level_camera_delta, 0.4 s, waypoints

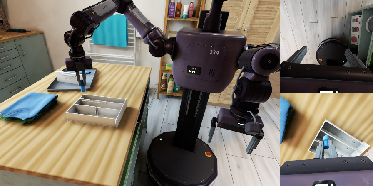R -274 351 702, -1 100 1, 90 0 44, 12. L 309 407 377, 0 100 0, -93 0 38, 110. Base. Camera 500, 1 50 87, 100 -3 0

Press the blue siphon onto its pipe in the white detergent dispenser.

R522530469499482500488 L500500500500500500500
